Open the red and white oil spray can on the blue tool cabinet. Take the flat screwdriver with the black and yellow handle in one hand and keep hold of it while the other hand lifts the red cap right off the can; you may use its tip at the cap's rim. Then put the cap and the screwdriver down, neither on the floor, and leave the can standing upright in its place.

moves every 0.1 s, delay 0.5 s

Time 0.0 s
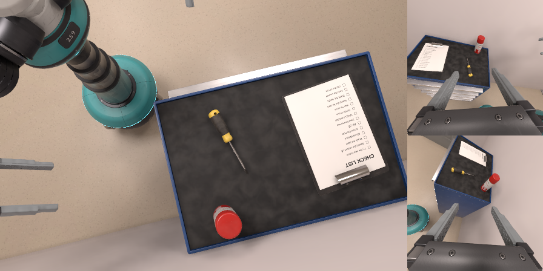C584 R425673238573568497529464411080e337684242 L505661330513557419410472466080e484677421

hold
R507502498501501500500 L501506496501500500500
R519505495502503501500 L502515489503500500500
R532508490503504502500 L504525481505500500500
R542510487504506502500 L505532476506499500495
R546510486504508502500 L504535474508499499500
R547509486505509503500 L504537473509499499500
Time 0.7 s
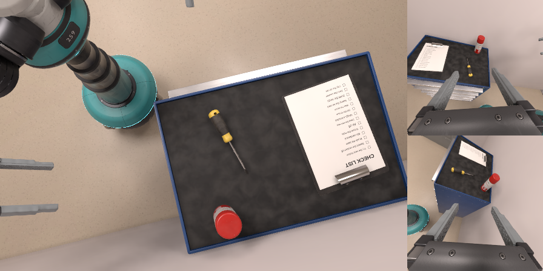C584 R426673238573568497529464411080e337684242 L505661330513557419410472465080e484677421

R548509486506510503500 L505537471510499499500
R549509486506510503500 L506537471510499500495
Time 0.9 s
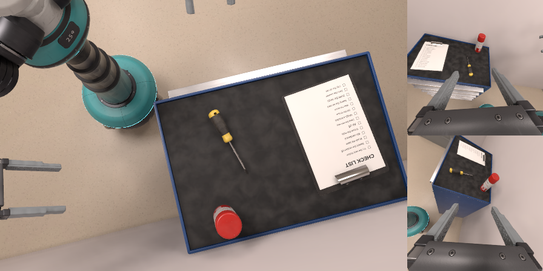C584 R431675237573569496527466410080e340683240 L505665327513560421410473465080e485678420

R548509486506510503500e546493493 L505536472511499499500
R548508486506511503500e545490497 L504536474511499499500
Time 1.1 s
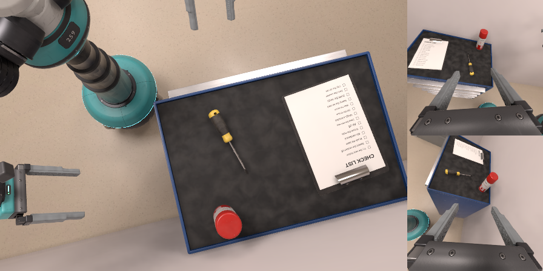C584 R440677234571570495524470408080e346681237 L506673321514564424411475463075e487679417

R548508486506511503500e547492500 L504536474511498499500
R548509487506511503500 L505537474511498499495
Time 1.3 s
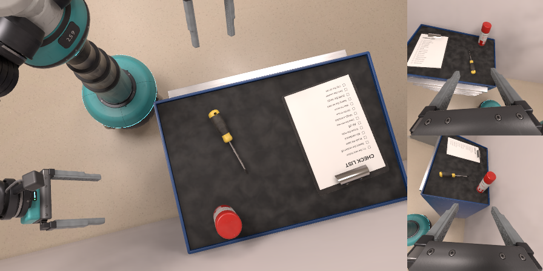C584 R450679231569572494518474405080e356680233 L507681315515569429411479461075e489679413

R548511487506511503500 L506537474510499499500
R548511486506511503500 L505537474510499499500
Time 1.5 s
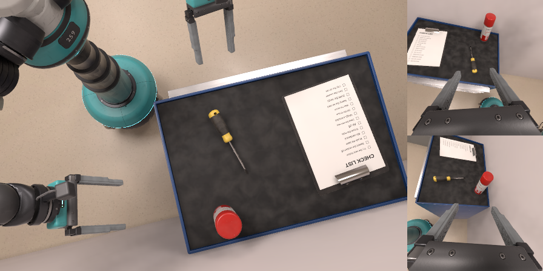C584 R461681228566574492512479403080e366679230 L508689309515574435411482459070e493680407

R548512486506510503500 L505538475509499499500
R548514486505510503500 L505539476509499499495
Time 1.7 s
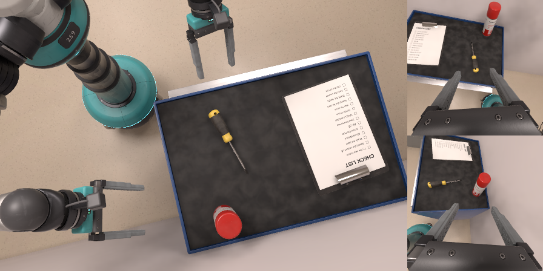C584 R471683225564577491505484401080e376677229 L509696303516579441411486457070e495680400

R545518487504509503500 L505537479507499500500
R541519488503507502500 L505535482505499500500e500508477
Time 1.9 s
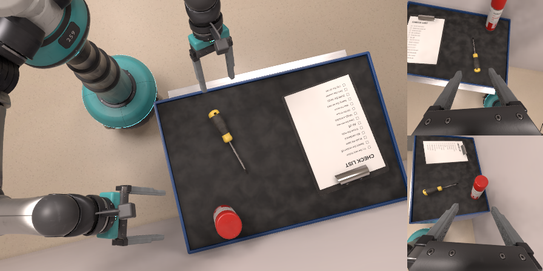C584 R481685222561579490497489401080e386676230 L510704297518584448411491455065e497681392

R533519490502505501500 L504532485503500499500
R525518492 L503526488501500499500
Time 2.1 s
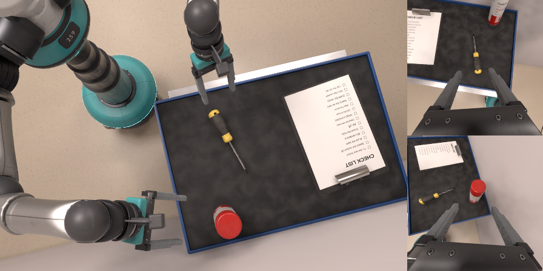C584 R492688219558581489490494401080e397674232 L511712292519587455412495453065e498682385

R515514494 L501517493
R507506497 L501507497499500500503
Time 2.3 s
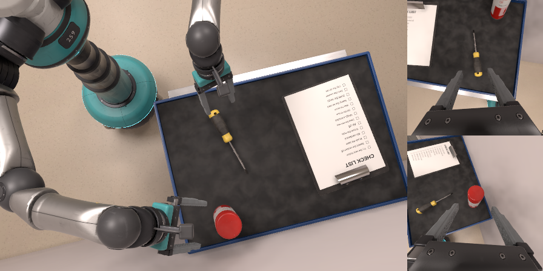C584 R502691216554583488483497401080e409673236 L512721287519590461412498453060e499684377

hold
R500499500500500499500 L500499500500500500495
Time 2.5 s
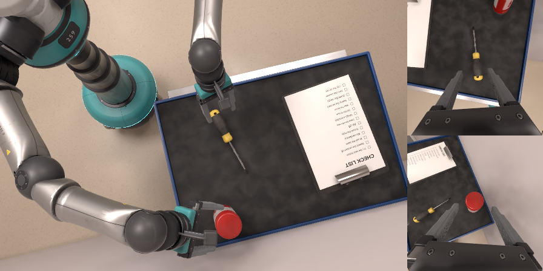C584 R510696214552584488479500402080e419672242 L513728283519591464412500452060e498686372

hold
hold
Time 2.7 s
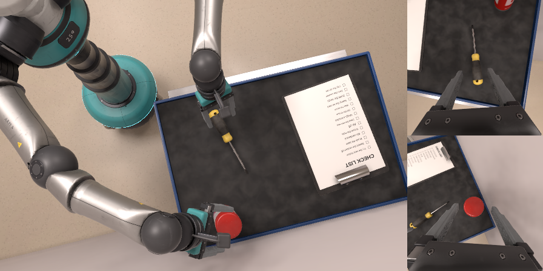C584 R515700212552585488477500403080e426671248 L514734281520591465412500452060e498689369

hold
hold
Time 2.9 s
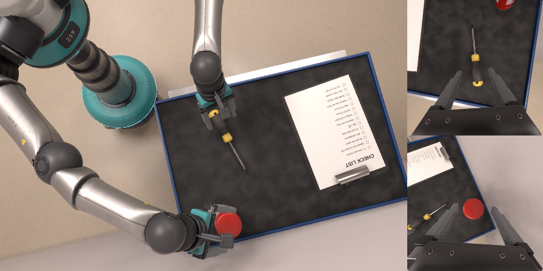C584 R516701212552584488477500403080e428671250 L514735281519591464412500452063e498690369

L499512499500499500500
L498524498
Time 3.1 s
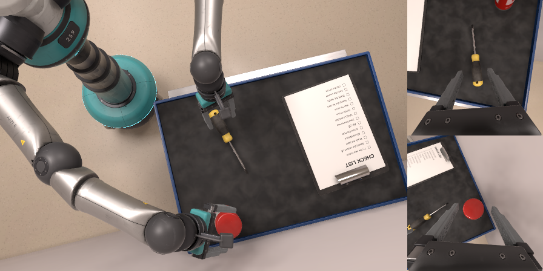C584 R516700212553584488478500403080e428671249 L514735281520591464412500452058e498690369

L500532495500499500500
L504532492
L504526492500499500500
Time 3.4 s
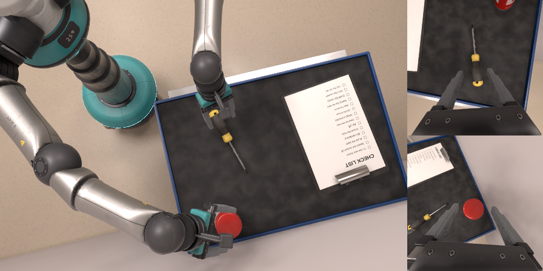C584 R516700212553584488477500403080e427672249 L514734281520591464412500452058e498690369

L503517495
L502508497
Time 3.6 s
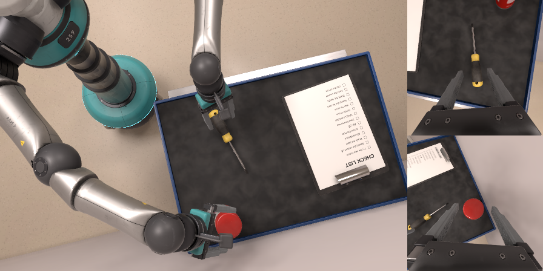C584 R516700212553584488477500403080e427672249 L514738280520591465413500451058e498690369

hold
L500500500
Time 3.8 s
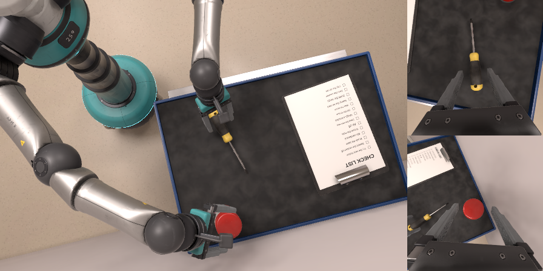C584 R516700212553584488477500403080e427672249 L514745279520591465413500451058e498694368

L500500501500500500460
L500500501500500500460
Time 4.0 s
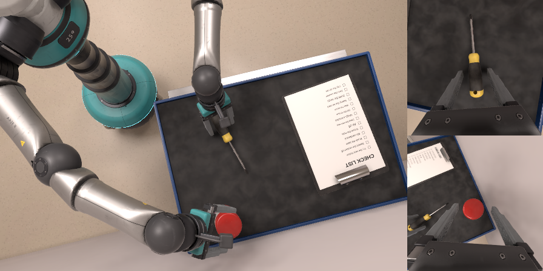C584 R516700212553584488477500403080e427672249 L515750277520591465413500450058e497697366

L500500500500500500460
L500500500500500500460
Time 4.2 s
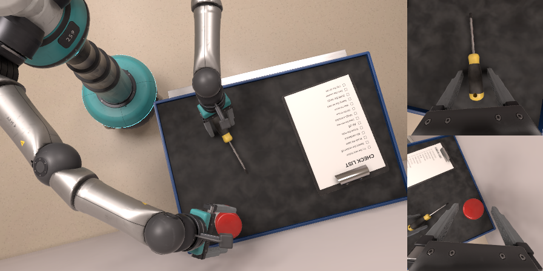C584 R516700212553584488477500403080e427672249 L515751277520591465413500450058e497698365

L500500500500500500464
hold
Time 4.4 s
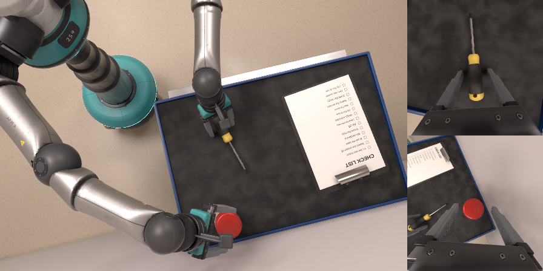C584 R516700212553584488477500403080e427672249 L515751277520591465413500450058e497698365

hold
hold
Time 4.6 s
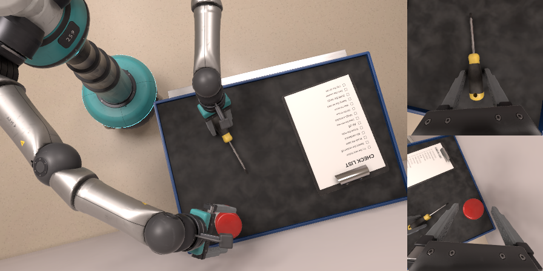C584 R516700212553584488477500403080e427672249 L515751277520591465413500450041e497698365

R500512501 L500489500
R500524502 L500477500500501500500
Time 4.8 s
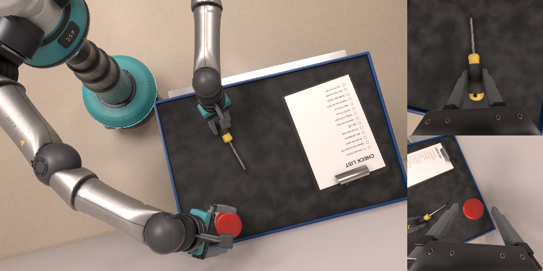C584 R516700212553584488477500403080e427672249 L515751277520591465413500450033e497698365

R504532501 L501465499502504498500
R509531499 L501460499504507496500
R510525499 L502461499506510495500
R508517499 L502467498507512494500
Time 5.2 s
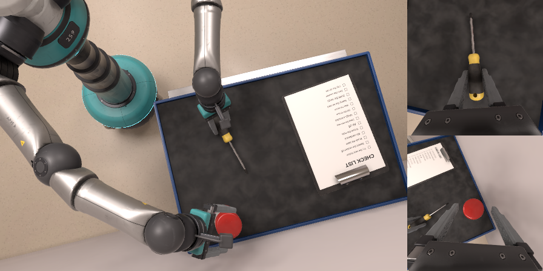C584 R516700212553584488477500403080e427672249 L515751277520591465413500450032e497698365

R504508499 L502472497507513494500
R501503500500500500460 L503476497506513493500
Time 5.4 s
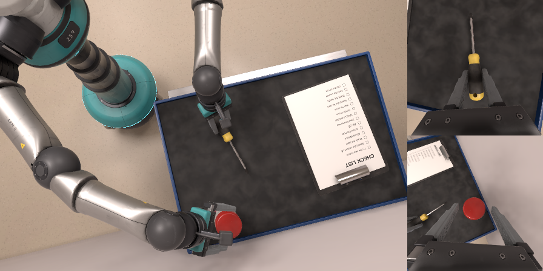C584 R516705212553584488477500403080e425675247 L515747277520591465413500451032e497695365

R500500500500500500460 L503480496506512493500
R500499500500500500460 L502482495506512494500
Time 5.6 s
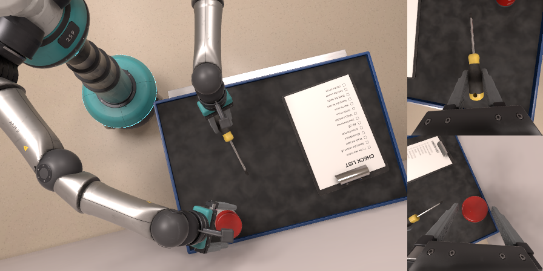C584 R518712212553584488477500403080e426678247 L515738277521592466411504455032e497691364

R500499500500500500460 L502483494507512494500
R500499500500500500490 L503485492507512493500
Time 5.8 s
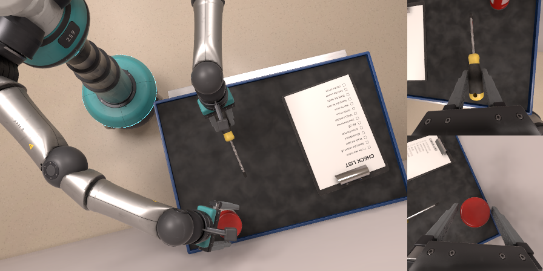C584 R519716212553584488477500403080e428680248 L516731277522593469407510464032e497686361

R500499500500500500490 L503486489507513493500
R500499500500500500490 L502487487506512494500
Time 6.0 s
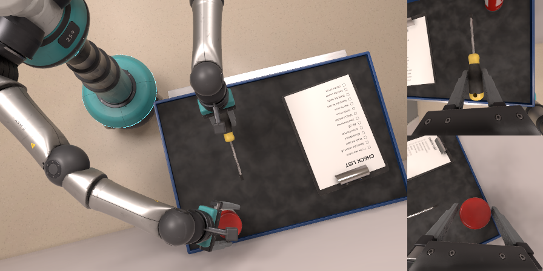C584 R520717212553584488477500403078e429680249 L517725276523593471405516474032e496682359

L502490483504509495500
L502492480503506497500
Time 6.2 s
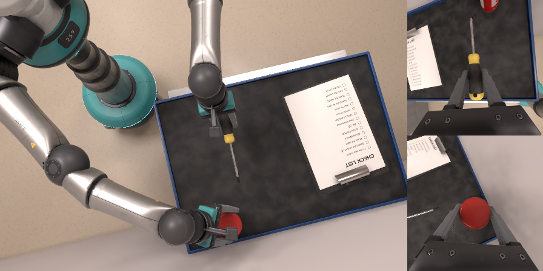C584 R520717212553584488478500403065e429680249 L517722275525593474404521483032e495679356

L501495481
L500497484500501499500
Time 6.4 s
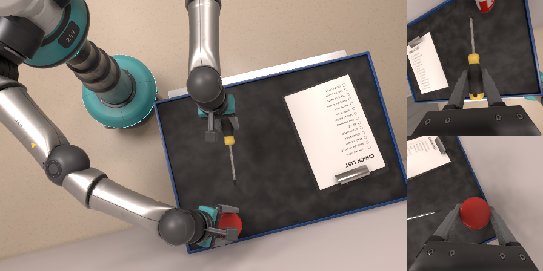C584 R520717212553584488477500403064e429680249 L518718273528593476404527493032e493677353

L500499491
hold
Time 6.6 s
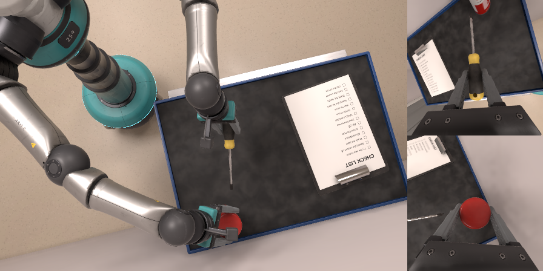C584 R520717212553584488478500403064e429680249 L518716270529593478405531504032e491675349

hold
hold
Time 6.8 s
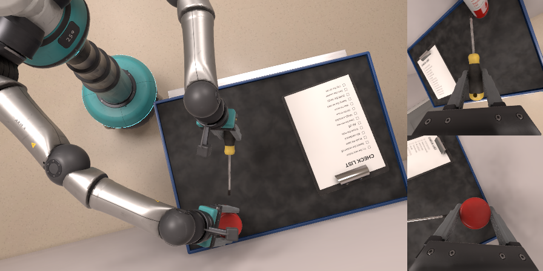C584 R520717212553584488477500403064e429680249 L519714266531593479406533509032e488673344

hold
hold
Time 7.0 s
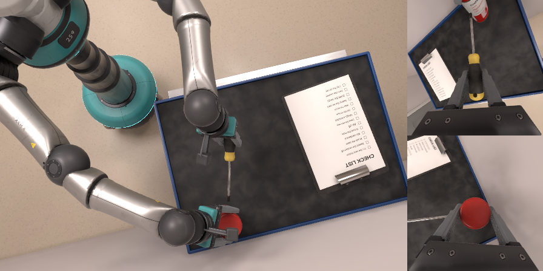C584 R520717212553584488478500403064e429680249 L518713262531593479406533510032e486673339

R500498501
hold
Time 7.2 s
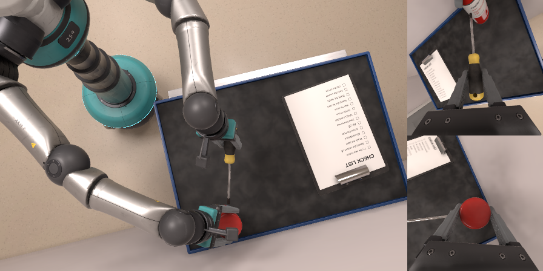C584 R520717212553584488477500403064e429680249 L518713262531593479406534510032e485672339

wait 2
L500499499
L500500497
L499500495
L500500494
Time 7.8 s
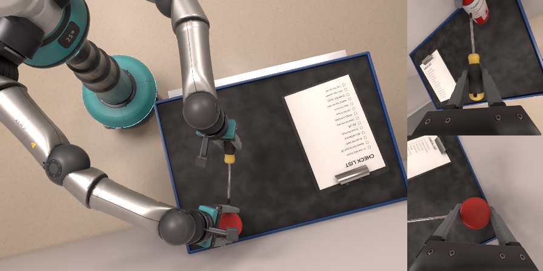C584 R520717212553584488477500403064e429680249 L518713262531593479406534510032e486673339

L500500495
L500500495
L500499495
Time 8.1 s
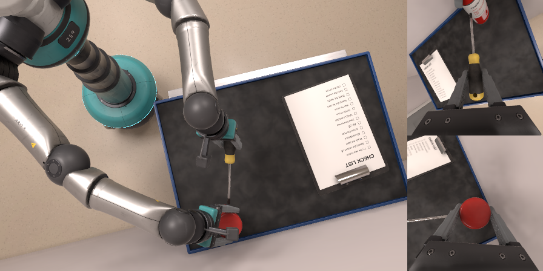C584 R520717212553584488477500403064e429680249 L519713262531593479406534510032e485673339

L499499495
L499499494
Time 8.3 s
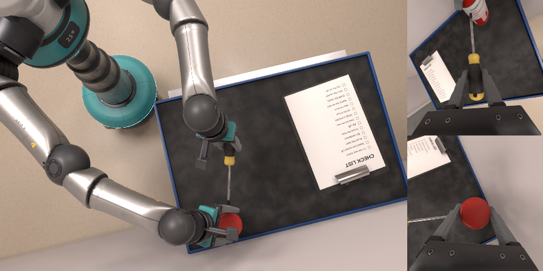C584 R520717212553584488477500403064e429680249 L518714260531593479406534510032e485673338

R500500500500500500500 L500500501
R500500502 L500500502
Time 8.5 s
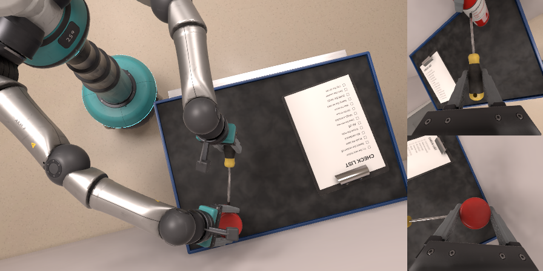C584 R520717212553584488477500403064e429680249 L518714259531593479406534510032e484673336

hold
hold
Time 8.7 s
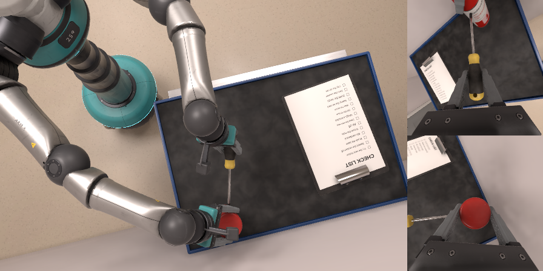C584 R520717212553584488477500403064e429680249 L519714258531593479406534510032e483672335

hold
hold
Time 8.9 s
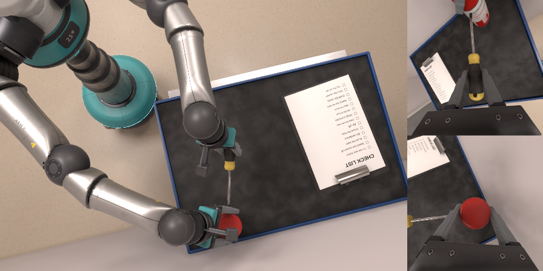C584 R520717211553584487477499403064e429680249 L518714257531593480406534510032e481672333

R500499502 L500500499
L500500498
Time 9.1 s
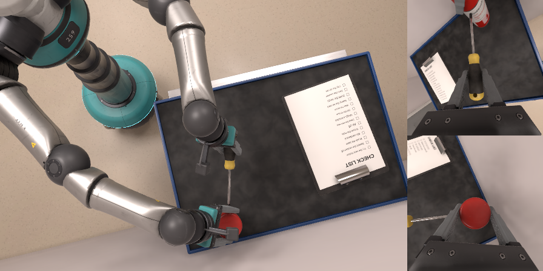C584 R520717212552584488477500403064e429680249 L519714258531593479406534510032e482672335

R500499503 L500501497
R500499504 L500501496
